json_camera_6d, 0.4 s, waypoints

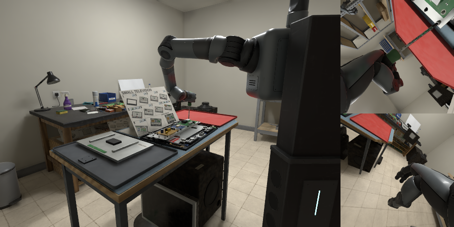R 986 -79 1150, 1 98 22, -53 -18 83, 63, tips 16 7 123, 27 86 125, 6 86 125, -16 86 121. L 133 -107 1358, -8 -8 99, -99 -13 -9, 0, tips 23 -35 95, 24 -40 69, 6 -38 65, -13 -37 59. Base. Camera 370, -1 -98 -22
{"right": {"position": [0.986, -0.079, 1.150], "rotation": [-0.845, 0.127, -0.519, -0.535, -0.178, 0.826], "gripper": 0.063, "thumb": [0.016, 0.007, 0.123], "index": [0.027, 0.086, 0.125], "middle": [0.006, 0.086, 0.125], "ring": [-0.016, 0.086, 0.121]}, "left": {"position": [0.133, -0.107, 1.358], "rotation": [-0.132, 0.989, 0.070, -0.988, -0.125, -0.093], "gripper": 0.000, "thumb": [0.023, -0.035, 0.095], "index": [0.024, -0.040, 0.069], "middle": [0.006, -0.038, 0.065], "ring": [-0.013, -0.037, 0.059]}, "base": [0.000, 0.000, 0.000]}

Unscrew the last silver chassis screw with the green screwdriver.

{"right": {"position": [0.986, -0.079, 1.151], "rotation": [-0.845, 0.128, -0.519, -0.535, -0.177, 0.826], "gripper": 0.062, "thumb": [0.017, 0.008, 0.123], "index": [0.027, 0.085, 0.125], "middle": [0.006, 0.087, 0.125], "ring": [-0.016, 0.086, 0.121]}, "left": {"position": [0.101, -0.105, 1.351], "rotation": [-0.055, 0.998, 0.026, -0.854, -0.034, -0.519], "gripper": 0.000, "thumb": [0.023, -0.036, 0.094], "index": [0.024, -0.041, 0.066], "middle": [0.006, -0.040, 0.060], "ring": [-0.013, -0.038, 0.058]}, "base": [0.000, 0.000, 0.000]}
